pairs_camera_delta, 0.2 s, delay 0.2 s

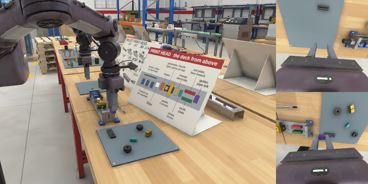R -96 53 828, 1 94 33, 55 27 -79, 23. L -290 -90 1263, 0 94 34, 37 31 -87, 36. Base. Camera 1329, 0 -94 -34

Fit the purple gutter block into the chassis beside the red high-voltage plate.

R: position x=-21 y=-22 z=+46 rotation rx=-0.2 ry=-42.4 rz=-15.0 grip=-23 | L: position x=+0 y=+0 z=+0 | base forward=+0 left=+0 turn_left=+0.0
